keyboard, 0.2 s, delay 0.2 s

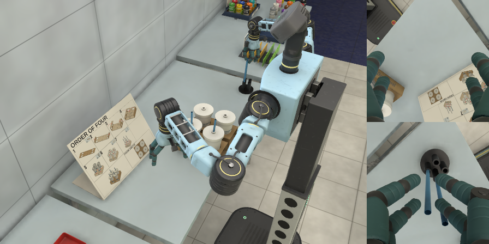R 394 1124 1833, 0 100 0, 43 0 -90, 17, tips 18 -16 131, 19 17 131, -19 17 131, -19 -17 131. L -50 990 938, 0 100 0, -95 0 -32, 105, tips 18 60 131, 19 -60 131, -19 -60 131, -19 61 131. Base. Camera 1325, 0 66 75, 100 0 0

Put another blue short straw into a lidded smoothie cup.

R> x14 thumb 0 2 0 index 0 -2 0 middle 0 -1 0 ring 0 1 0 L> x1
